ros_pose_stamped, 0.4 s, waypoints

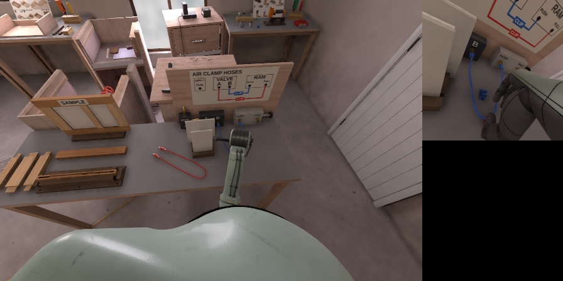R 586 160 871, -5 2 -100, 99 14 -5, 15, tips 22 32 129, 23 80 131, 8 52 89, -13 48 80. Base. Head 28 53. Camera 95 35 1601, 53 28 -80, 47 -88 0
pose: {position: {x: 0.5856, y: 0.1603, z: 0.8712}, orientation: {x: -0.657, y: -0.753, z: 0.010, w: 0.025}}
gripper: {position: 0.0150}
thumb: {thumb_x: 0.0224, thumb_y: 0.0323, thumb_z: 0.1286}
index: {index_x: 0.0229, index_y: 0.0805, index_z: 0.1307}
middle: {middle_x: 0.0082, middle_y: 0.0523, middle_z: 0.0892}
ring: {ring_x: -0.0135, ring_y: 0.0483, ring_z: 0.0798}
base: {forward: 0.0000, left: 0.0000, turn_left: 0.000}
head: {pan: 0.495, tilt: 0.930}

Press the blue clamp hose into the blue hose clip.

pose: {position: {x: 0.5689, y: 0.1481, z: 0.8477}, orientation: {x: -0.603, y: -0.798, z: -0.012, w: -0.006}}
gripper: {position: 0.0153}
thumb: {thumb_x: 0.0223, thumb_y: 0.0318, thumb_z: 0.1288}
index: {index_x: 0.0229, index_y: 0.0804, index_z: 0.1308}
middle: {middle_x: 0.0074, middle_y: 0.0520, middle_z: 0.0889}
ring: {ring_x: -0.0135, ring_y: 0.0483, ring_z: 0.0799}
